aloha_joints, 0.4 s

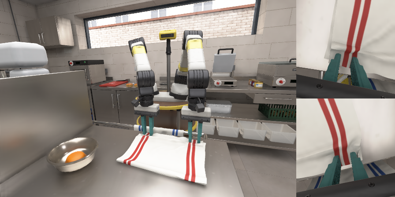R joints -17 52 5 75 -15 57 32, 678 52 894, 0 0 -100, -6 -100 0, 24. L joints 6 46 -6 80 -6 54 -10, 689 269 894, 0 0 -100, -6 -100 0, 24. Camera 1265 266 1232, -91 -32 -26, -32 95 -4
[0.104, 0.795, -0.103, 1.388, -0.106, 0.936, -0.173, 0.22, -0.292, 0.911, 0.090, 1.316, -0.263, 0.989, 0.560, 0.21]

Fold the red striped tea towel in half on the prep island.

[0.090, 0.723, -0.104, 1.380, -0.107, 1.020, -0.171, 0.58, -0.303, 0.837, 0.093, 1.313, -0.253, 1.061, 0.556, 0.58]
